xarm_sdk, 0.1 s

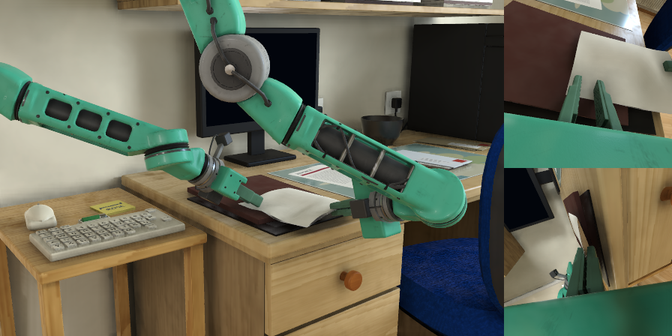R 168 -399 30, 67 68 -31, -22 -22 -95, 2. L 222 -244 24, 59 -59 -55, -70 -71 0, 22. Base. Camera -870 -393 360, 96 14 -23, 14 -99 0
right.set_servo_cartesian([168.1, -399.2, 30.3, -108.2, 0.1, -44.7])
right.set_gripper_position(13)
left.set_servo_cartesian([222.0, -244.0, 23.9, 179.6, -56.7, -44.2])
left.set_gripper_position(183)
base.move(0.0, 0.0, 0.0)

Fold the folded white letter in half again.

right.set_servo_cartesian([169.4, -398.6, 39.4, -114.1, 0.0, -44.7])
right.set_gripper_position(0)
left.set_servo_cartesian([221.0, -241.2, 17.9, 179.6, -56.0, -44.2])
left.set_gripper_position(184)
base.move(0.1, 0.0, 0.0)
